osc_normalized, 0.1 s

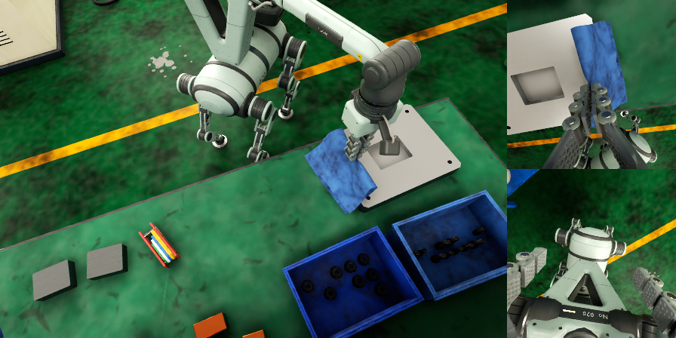R 332 28 1087, 0 0 -100, 0 -100 0, 116. L 530 609 965, 0 -1 -100, 76 -66 0, 2. Camera 897 611 1544, -37 -28 -89, -44 89 -9

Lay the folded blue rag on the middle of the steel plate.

[0.000, 0.000, 0.000, 0.000, 0.000, 0.000, -1.00, -0.073, 0.060, -0.027, 0.000, 0.000, 0.000, 0.99]
